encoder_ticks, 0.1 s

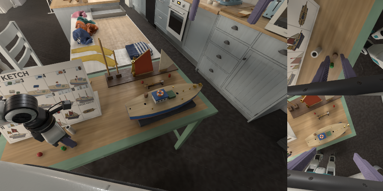R joints 123 16 -89 57 -67 115 -133, 501 -121 474, 0 0 -100, 0 -100 0, 128. L joints 73 91 -104 135 68 -69 20, 262 355 50, 0 0 -100, -49 -87 0, 36. Torso joints 408. Base. Head 9 51. Camera 145 12 572, 62 10 -77, 16 -99 0
3448,2225,1038,2699,1284,3355,536,128,2881,3078,870,3584,2817,1266,2270,36,408,0,0,2048,2155,2625

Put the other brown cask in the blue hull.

3448,2226,1038,2700,1285,3355,536,128,2852,3052,850,3565,2775,1296,2295,36,408,0,0,2048,2155,2625
